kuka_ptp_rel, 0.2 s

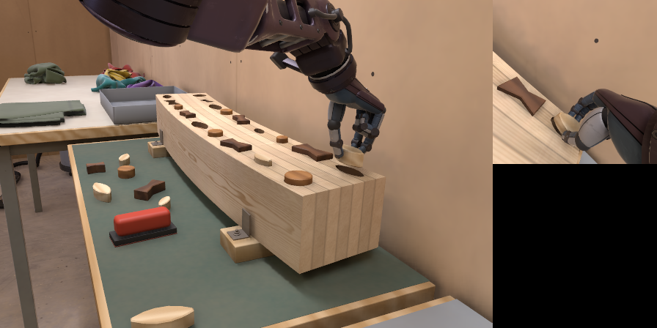R joints 55 36 -66 76 41 -54 38, 616 -174 941, -1 0 -100, 100 9 -1, 20, tips 13 22 104, 21 54 105, 5 55 105, -9 36 47, -18 35 43. Torso joints 790. Base. Camera 215 -708 1126, 38 87 -31, 92 -39 1

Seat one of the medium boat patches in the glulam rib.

PTP_REL {A1 -0.22, A2 -0.84, A3 -0.05, A4 -1.80, A5 -0.07, A6 1.03, A7 -0.60}
GRIP(4.9)
